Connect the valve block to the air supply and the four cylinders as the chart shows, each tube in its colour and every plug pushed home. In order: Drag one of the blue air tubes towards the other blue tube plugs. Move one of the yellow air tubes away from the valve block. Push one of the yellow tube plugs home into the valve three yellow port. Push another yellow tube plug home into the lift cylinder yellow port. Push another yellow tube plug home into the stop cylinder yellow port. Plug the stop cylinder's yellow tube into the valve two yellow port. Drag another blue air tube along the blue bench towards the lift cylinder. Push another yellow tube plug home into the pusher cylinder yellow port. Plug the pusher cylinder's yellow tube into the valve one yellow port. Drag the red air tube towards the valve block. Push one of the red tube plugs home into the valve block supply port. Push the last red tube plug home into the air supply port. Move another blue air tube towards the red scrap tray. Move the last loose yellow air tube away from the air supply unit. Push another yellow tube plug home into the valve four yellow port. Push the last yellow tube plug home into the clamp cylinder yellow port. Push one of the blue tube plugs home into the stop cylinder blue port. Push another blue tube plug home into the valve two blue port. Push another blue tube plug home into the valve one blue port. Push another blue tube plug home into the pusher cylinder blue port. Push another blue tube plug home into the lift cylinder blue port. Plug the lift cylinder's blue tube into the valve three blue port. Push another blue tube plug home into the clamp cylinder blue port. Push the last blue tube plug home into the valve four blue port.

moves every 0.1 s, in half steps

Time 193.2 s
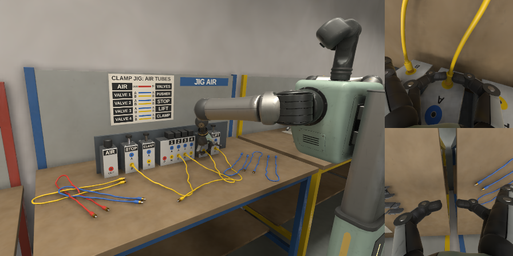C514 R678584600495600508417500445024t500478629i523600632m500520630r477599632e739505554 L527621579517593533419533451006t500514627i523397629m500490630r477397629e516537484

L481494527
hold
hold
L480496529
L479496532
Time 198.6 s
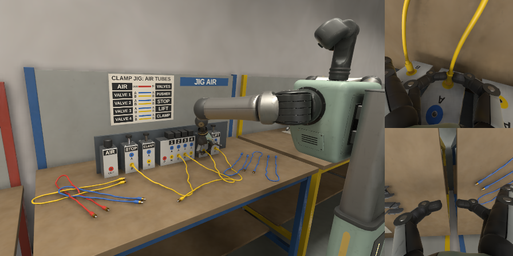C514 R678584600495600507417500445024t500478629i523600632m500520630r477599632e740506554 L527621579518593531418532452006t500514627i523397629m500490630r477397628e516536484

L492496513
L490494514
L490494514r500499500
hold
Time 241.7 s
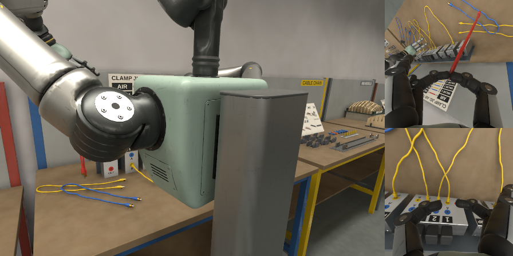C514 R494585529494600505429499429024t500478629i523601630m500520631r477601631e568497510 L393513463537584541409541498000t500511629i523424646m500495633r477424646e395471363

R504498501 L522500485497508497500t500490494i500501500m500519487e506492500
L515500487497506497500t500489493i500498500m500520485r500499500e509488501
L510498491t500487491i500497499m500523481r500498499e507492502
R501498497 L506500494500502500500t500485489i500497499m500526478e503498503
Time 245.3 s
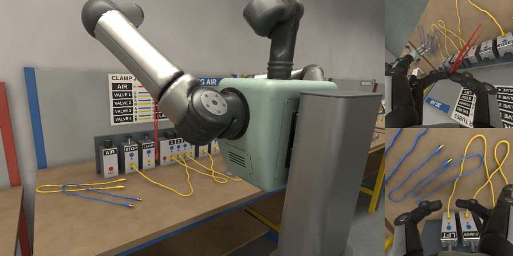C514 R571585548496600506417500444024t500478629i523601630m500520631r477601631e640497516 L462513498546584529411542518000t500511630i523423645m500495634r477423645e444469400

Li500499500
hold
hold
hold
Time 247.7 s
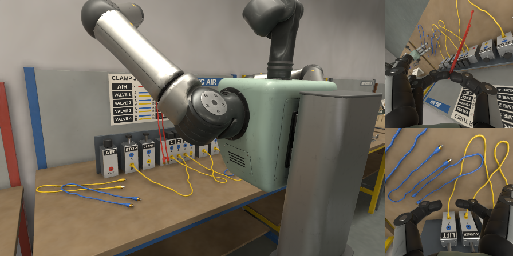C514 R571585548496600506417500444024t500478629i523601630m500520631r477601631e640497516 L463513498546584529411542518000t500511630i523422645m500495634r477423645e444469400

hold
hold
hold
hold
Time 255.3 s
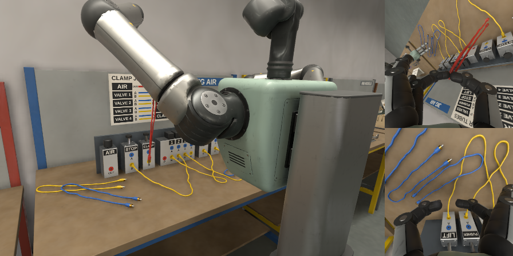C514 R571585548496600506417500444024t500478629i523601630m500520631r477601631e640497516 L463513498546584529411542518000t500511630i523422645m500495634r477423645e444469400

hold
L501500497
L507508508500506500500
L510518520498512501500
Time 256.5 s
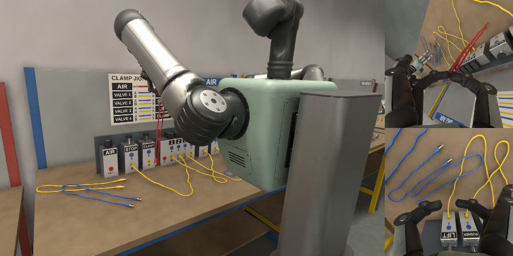C514 R571585548496600506417500444024t500478629i523601630m500520631r477601631e640497516 L469525512550585514418542537000t500511630i523422645m500495634r477423645e456470421

L512522525498514501500t500485489
L511522522499512503500t500488492i500502501m500521484r500502501
L507524510501508502500t500489493m500519485r500501501
L503526497500504500500i500501500
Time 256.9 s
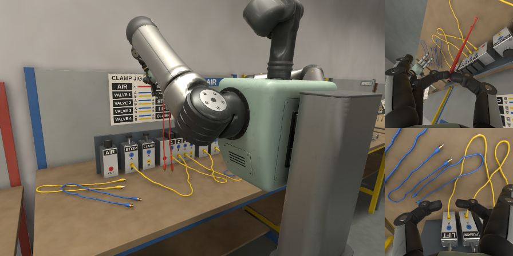C514 R571586548495600506417500444024t500478629i523601630m500520631r477601631e640497516 L471530517550586509420542543000t500511630i523424646m500495634r477424646e462472429

L499526492500502500500r500499500
L499524492500502500500i500499499r500499499
L502526493500504500500
L502526493
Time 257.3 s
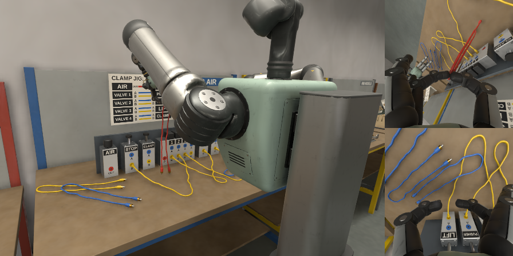C514 R571585548496600506417500444024t500478629i523601630m500520631r477601631e640497516 L471535516551586508421542545000t500511630i523423645m500495634r477423646e460474430

L500526494498502501500i500499500
L501526489498502501500
L507530477499506503500
L511534461499508503500
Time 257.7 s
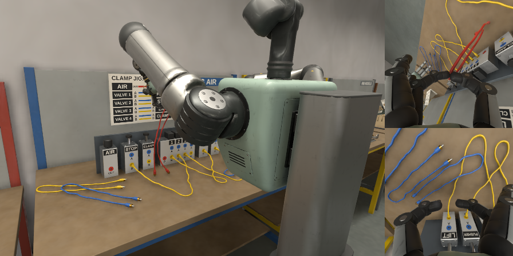C514 R571586548496600506417500444024t500478629i523601630m500520631r477601631e640497516 L472542514550587505422542546000t500511630i523422645m500495634r477423645e457476429

L513534454499508503500
L513534454497508503500
L513534456497508503500
L515532460497508503500
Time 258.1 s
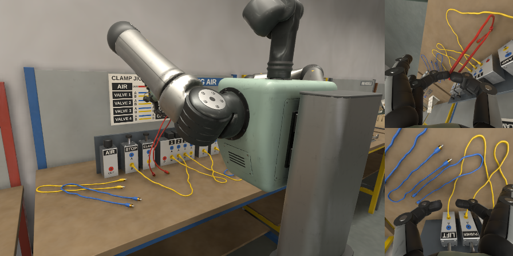C514 R571585548495600506417500444024t500478629i523601630m500520631r477601631e640497516 L475551503548588500424541551000t500511630i523422645m500495634r477423645e451477423

L508518472499504503500
hold
hold
hold
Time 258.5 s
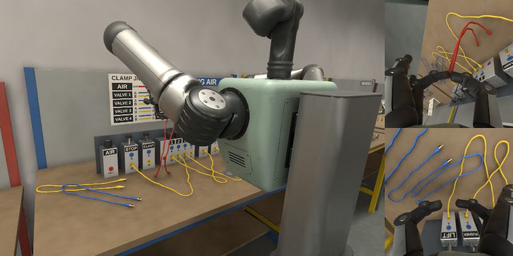C514 R571585548496600506417500444024t500478629i523601630m500520631r477601631e640497516 L476552501547588499425541551000t500511630i523422645m500495634r477423645e449478421

hold
hold
hold
hold
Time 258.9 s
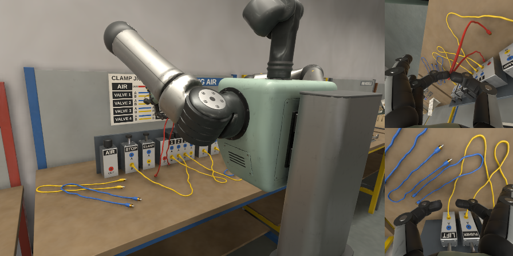C514 R571585548496600506417500444024t500478629i523601630m500520631r477601631e640497516 L476552502547588499425541551000t500511630i523422645m500495634r477423645e449478421

hold
hold
hold
hold
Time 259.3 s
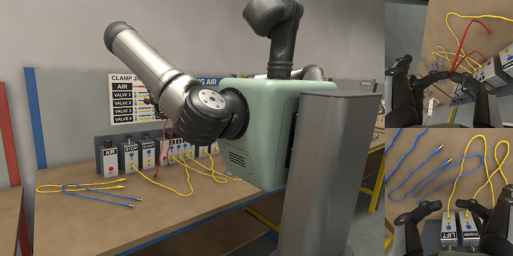C514 R571585548496600506417500444024t500478629i523601630m500520631r477601631e640497516 L476552502547588499425541551000t500511630i523422645m500495634r477423645e449478421

hold
L503512484499502503500
L507528468499506504500
L513542454499508504500
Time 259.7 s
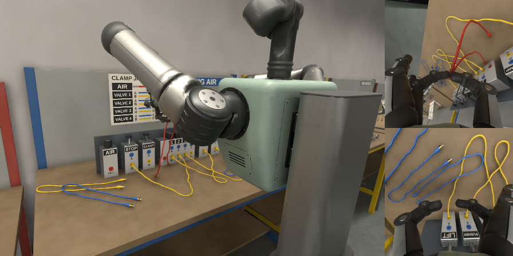C514 R571585548496600506417500444024t500478629i523601630m500520631r477601631e640497516 L477555499546589498425540553000t500511630i523422645m500495634r477423645e447478420

L514550445498510507500
L516558438499512509500
L517562436499512509500
L518564438498512507500
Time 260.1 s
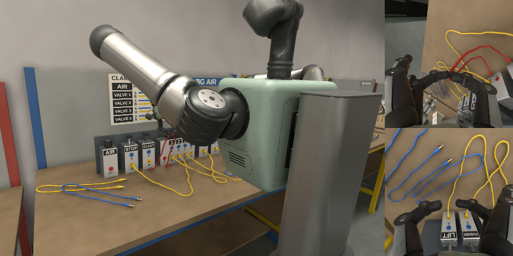C514 R571585548495600506417500444024t500478629i523601630m500520631r477601631e640497516 L481569485539592493428536559000t500511630i523422645m500495634r477423645e442482414

L519564440500512506500
L519564440500512506500e484516488
L520562437500512506500e487516492
L521562439500512506500t500488492m500521484e488518495
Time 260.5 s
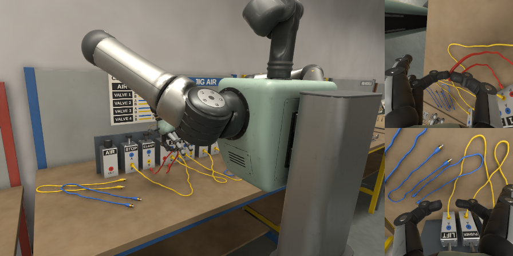C514 R571585548496600506417500444024t500478629i523601630m500520631r477601631e640497516 L484582474535593490431533565000t500511630i523422645m500495634r477423645e437485411

L520566437500510506500
L519564440500506506500t500489493m500520485
L519564440502504508500
L519562441502504508500t500488492m500521484
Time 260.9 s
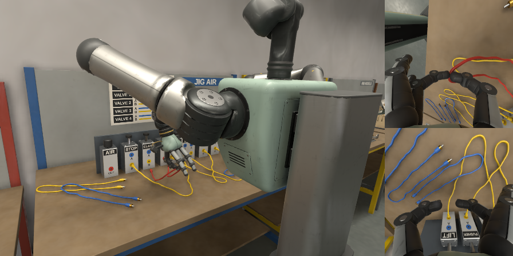C514 R571585548496600506417500444024t500478629i523601630m500520631r477601631e640497516 L489598459528595488434528569000t500511630i523422645m500495634r477423645e434491410

L522564438502502508500t500489493m500520485
L521564441504500505500t500488492m500521484
L521564439504500505500t500489493m500520485e484556501
L519562441502500508500e485556507
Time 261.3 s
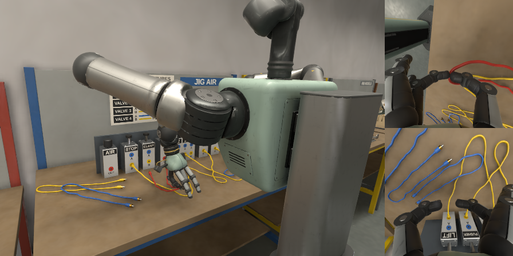C514 R571585548495600506417500444024t500478629i523601630m500520631r477601631e640497516 L493611448524596490433524570000t500511630i523422645m500495634r477423645e431500410

L517556448502500508500t500487491m500522482e487556506
L516552457502502506500t500489493m500520485e486560502
L511544469504500505500
L506536479504500505500
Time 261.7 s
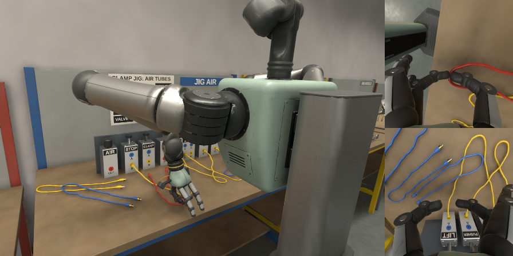C514 R571585548496600506417500444024t500478629i523601630m500520631r477601631e640497516 L496623439520598492432520571000t500511630i523422645m500495634r477423645e429512411

L505526488503500503500e497528503
L502514493503500501500e497520499
Le499510498
hold
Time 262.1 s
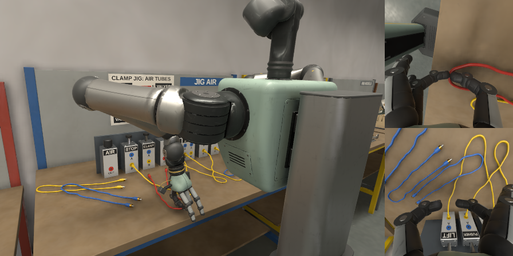C514 R571585548496600506417500444024t500478629i523601630m500520631r477601631e640497516 L497626438518598493432518571000t500511630i523422645m500495634r477423645e428516412

hold
hold
hold
L500498500
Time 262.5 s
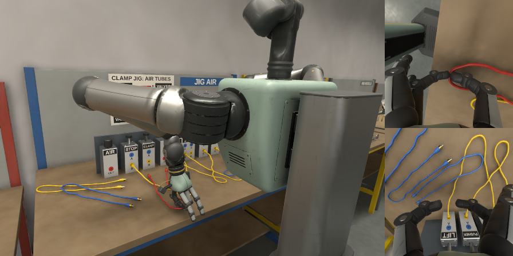C514 R571585548496600506417500444024t500478629i523601630m500520631r477601631e640497516 L497626438518598493432518571000t500511630i523422645m500495634r477423645e428516411

hold
L500500500
hold
hold
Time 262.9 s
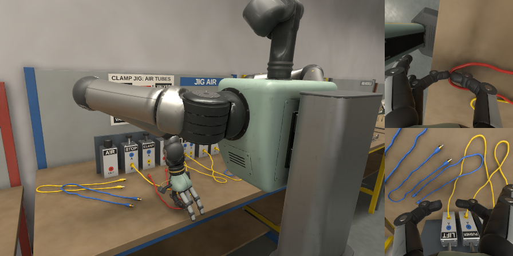C514 R571585548496600506417500444024t500478629i523601630m500520631r477601631e640497516 L497626438518598493432518571000t500511630i523422645m500495634r477423645e428516412

hold
hold
hold
hold
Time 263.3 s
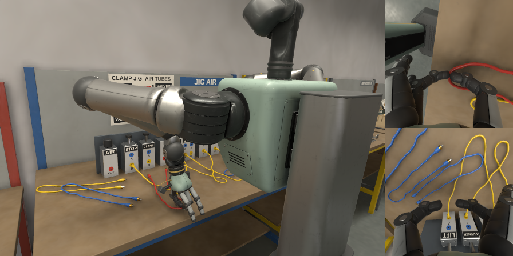C514 R571585548496600506417500444024t500478629i523601630m500520631r477601631e640497516 L497626438518598493432518571000t500511630i523422645m500495634r477423645e428516412

hold
hold
L502496499
L511486503500498500500
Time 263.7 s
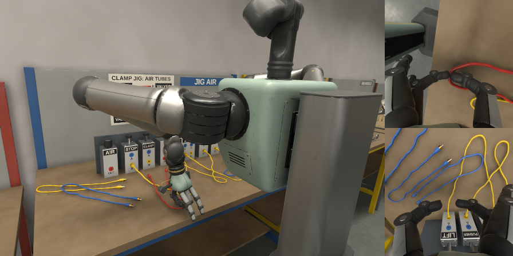C514 R571585548496600506417500444024t500478629i523601630m500520631r477601631e640497516 L497626438518598493432518571000t500511630i523422645m500495634r477423645e429516412

L525474507497496499500
L540464513494492495500
L550458520494490494500
L557464526496486495500
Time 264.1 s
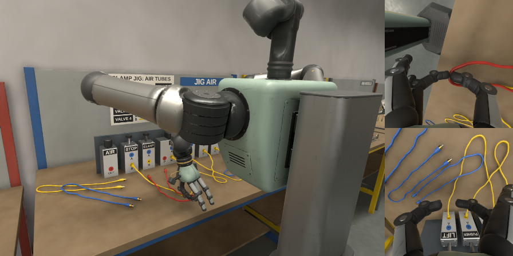C514 R571585548496600506417500444024t500478629i523601630m500520631r477601631e640497516 L506618442522597491428522566000t500511630i523422645m500495634r477423645e432513417

L562474529499484498500
L565488532500484500500
L566498536500482500500e547508563
L566506536503480501500e546506561
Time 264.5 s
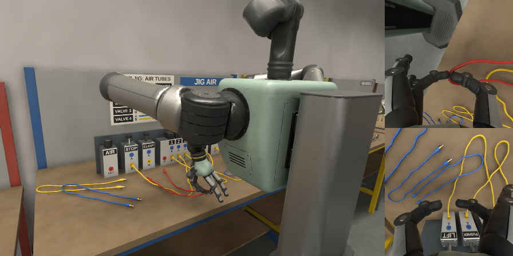C514 R571586548496600506417500444024t500478629i523601630m500520631r477601631e640497516 L520616450523597494420522556000t500511630i523422645m500495634r477423645e440513430

L566510536503480501500
L563516535503482501500t500488492m500521484
L558526530503482503500t500489493m500520485
L545532522503486503500t500488492m500521484
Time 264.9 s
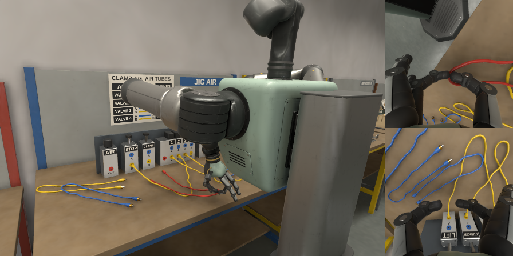C514 R571585548496600506417500444024t500478629i523601630m500520631r477601631e640497516 L534621458521598498413519545000t500511630i523422645m500495634r477423645e452517443

L532534515503490503500
L522530510503492503500
L516522503t500489493m500520485
L509510501
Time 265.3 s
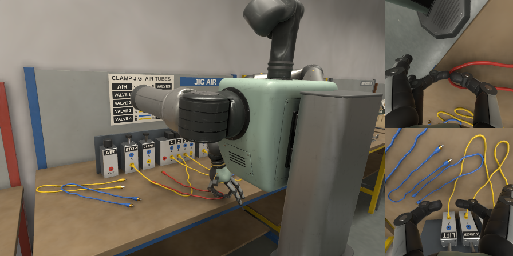C514 R571585548496600506417500444024t500478629i523601630m500520631r477601631e640497516 L538627460519598501410517541000t500511630i523422645m500495634r477423645e459523448

hold
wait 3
L499500496m500519485
Lt500496495i500493497m500510490r500493497
Lt500508500i500483491m500492496r500483491
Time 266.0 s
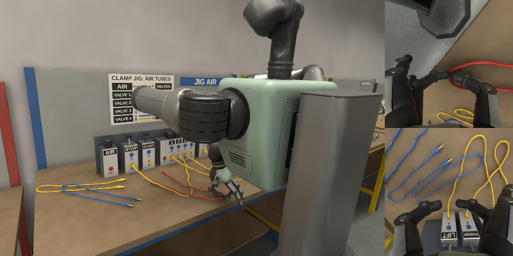C514 R571585548496600506417500444024t500478629i523601630m500520631r477601631e640497516 L538627460519598501410517541000t500511630i523421645m500494634r477422645e459524448

L499498498t500517499i500485491m500479497r500477486
Lt500519501i500487491m500477498r500481487
Li500491493m500482500r500490492
Lt500508500i500490492m500492500r500495496
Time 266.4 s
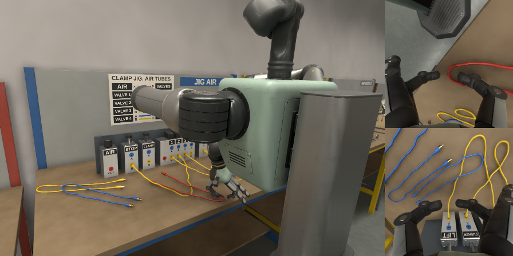C514 R571585548496600506417500444024t500478629i523601630m500520631r477601631e640497516 L538627460519598501410517541035t500527629i523405635m500474631r477399631e459524448

Lt500503500
hold
hold
hold
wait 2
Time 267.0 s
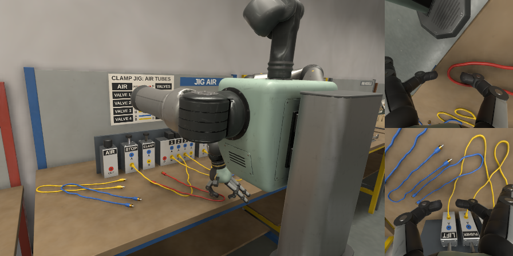C514 R571585548496600506417500444024t500478629i523601630m500520631r477601631e640497516 L538627461519598501410517541040t500530629i523398629m500472631r477399630e459524448

L505498494
L506498494
L505500494
hold
